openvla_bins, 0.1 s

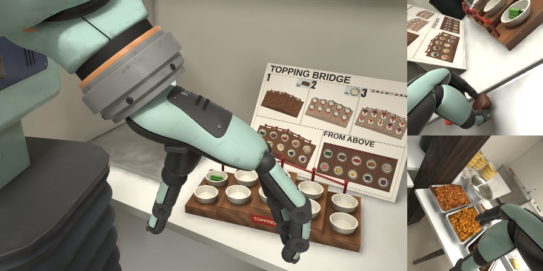R 13 70 280, 0 90 43, 98 8 -18, 81, tips 13 -10 103, 18 89 104, 3 89 105. L -18 36 1154, 0 90 43, -97 -9 21, 11, tips 13 -22 104, 13 -55 105, 6 -36 60. Base. Camera 557, 0 -90 -43

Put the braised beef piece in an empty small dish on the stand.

128 128 128 128 128 128 255 128 128 128 128 128 128 128 128 128 128 124 126 128 128 128 0 128 128 128 128 128 128 128 128 128 128 128 128
